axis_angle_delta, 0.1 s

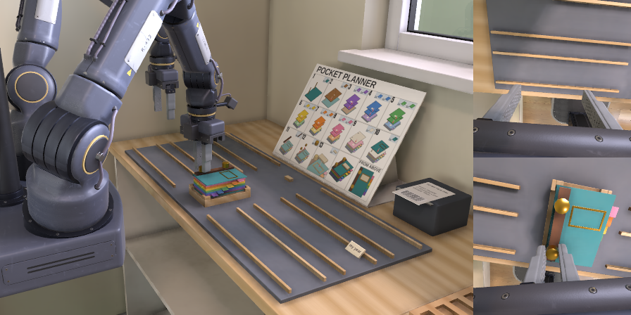R 412 29 84, 0 0 -100, 27 -96 0, 17. L 414 280 160, -1 0 -100, 1 -100 0, 85. Base. Camera -88 -1059 552, 45 82 -35, 88 -48 1

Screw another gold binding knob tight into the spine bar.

right position: -0.1 0.0 -0.1; rotation: 0.00 0.00 -1.00 29.2; gripper: 0.0
left rotation: -0.15 -0.96 -0.24 0.1
base: 0.0 0.0 0.0
